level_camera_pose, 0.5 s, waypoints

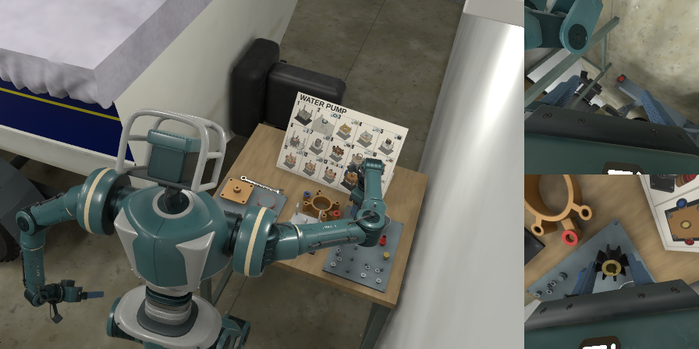R 426 1424 1205, 0 100 0, 70 0 71, 54. L -522 1726 1025, 61 64 46, -79 46 41, 110. Base. Camera 2283, 4 72 69, 100 -6 0
R606856551500600500570500571054 L370932506561564546421546541110 B500500500

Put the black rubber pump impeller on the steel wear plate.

R575831537500600500570500571048
